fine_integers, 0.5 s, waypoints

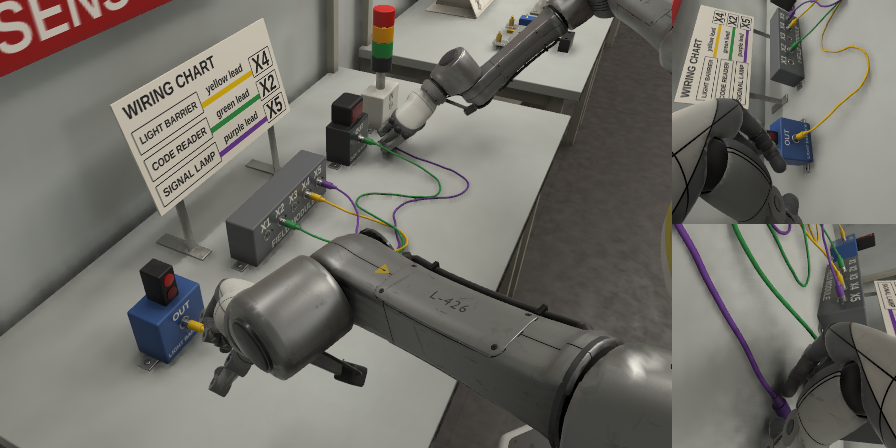R 674 -351 6, 56 -11 -82, 20 98 0, 12, tips 16 31 123, 18 70 124, 7 47 80, -11 44 71. L 617 464 192, 45 21 -87, -42 91 0, 12, tips 16 -31 122, 18 -71 124, 7 -47 80, -11 -44 71. Camera 336 808 731, 29 -72 -62, -93 -38 0
67392,-35103,633,2553,25241,-793,1170,1641,3096,12259,1797,7034,12358,682,4738,8004,-1056,4369,7120,61717,46411,19192,-5629,25712,1535,1215,1641,-3062,12209,1815,-7080,12357,657,-4714,7984,-1091,-4362,7122

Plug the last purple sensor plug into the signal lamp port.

67400,-35076,439,2549,25244,-801,137,1787,3979,12264,1893,6418,12370,679,4751,8027,-1057,4368,7130,61727,46442,19169,-5631,25715,1528,1177,1675,-3074,12212,1789,-7092,12353,654,-4650,7994,-1090,-4366,7144
